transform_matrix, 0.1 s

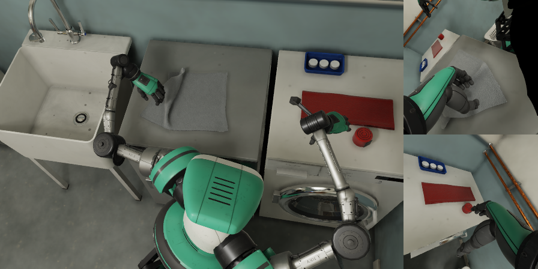R 562 16 224, 0 0 -100, 100 0 0, 96, tips 15 -12 123, 21 106 124, 4 106 125, -13 107 122, -28 104 102. L 182 605 69, 1 1 -100, -50 86 0, 39, tips 15 -20 124, 21 -73 125, 4 -74 125, -12 -74 122, -28 -76 109. Camera -34 -316 1366, 20 44 -87, 82 -56 -10
right matrix: 0.001 1.000 -0.001 0.562 1.000 -0.001 0.000 0.016 0.000 -0.001 -1.000 0.224; gripper: 0.096; thumb: 0.015 -0.012 0.123; index: 0.021 0.106 0.124; middle: 0.004 0.106 0.125; ring: -0.013 0.107 0.122; little: -0.028 0.104 0.102
left matrix: -0.865 -0.502 0.005 0.182 -0.502 0.865 0.006 0.605 -0.007 0.002 -1.000 0.069; gripper: 0.039; thumb: 0.015 -0.020 0.124; index: 0.021 -0.073 0.125; middle: 0.004 -0.074 0.125; ring: -0.012 -0.074 0.122; little: -0.028 -0.076 0.109

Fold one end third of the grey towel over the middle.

right matrix: 0.001 1.000 -0.001 0.561 1.000 -0.001 0.000 0.016 0.000 -0.001 -1.000 0.224
left matrix: -0.864 -0.503 0.004 0.180 -0.503 0.864 0.005 0.608 -0.006 0.002 -1.000 0.046; ring: -0.013 -0.075 0.122; little: -0.027 -0.077 0.109
